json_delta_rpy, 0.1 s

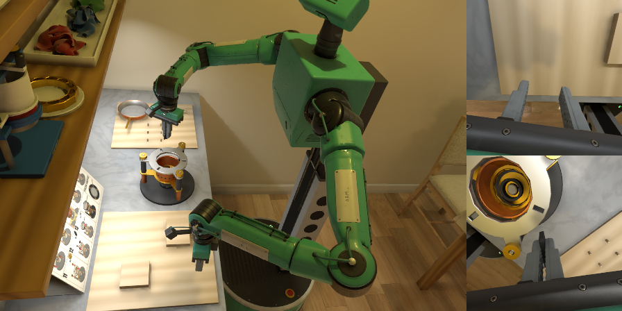R 540 -87 193, 0 0 -100, 85 -52 0, 5. L 445 409 101, 0 0 -100, -17 -99 0, 42. Base. Camera 562 965 1015, -21 -73 -65, -98 15 14

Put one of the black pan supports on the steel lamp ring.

{"right": {"position": {"x": 4.1, "y": 17.4, "z": -1.0}, "rotation": {"roll": 0.1, "pitch": -0.2, "yaw": -1.4}, "grip": 0.00}}
